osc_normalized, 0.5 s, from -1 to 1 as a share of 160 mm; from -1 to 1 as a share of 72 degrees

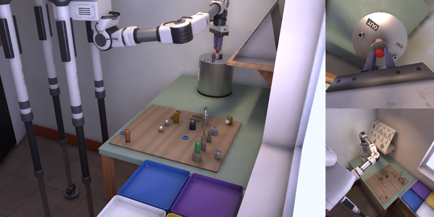R 751 253 248, 0 0 -100, -55 84 0, 24. Base. Camera 736 -1438 741, -14 88 -46, 99 16 0

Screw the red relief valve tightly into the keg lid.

[0.006, 0.005, -0.001, -0.002, 0.002, -0.826, 0.78, 0.000, 0.000, 0.000]
